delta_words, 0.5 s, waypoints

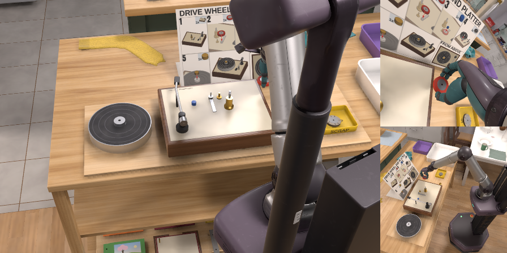R 250 973 1254, 0 100 0, 20 0 98, 43, tips 15 18 124, 24 75 125, 6 76 125, -10 43 56, -22 42 51. Base. Camera 1112, 0 69 72, 100 0 0

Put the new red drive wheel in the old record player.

R left 140 up 30 near 30 ccw 1 close 16t501519496i499493499m500491497r500500500l500500500 B500500500
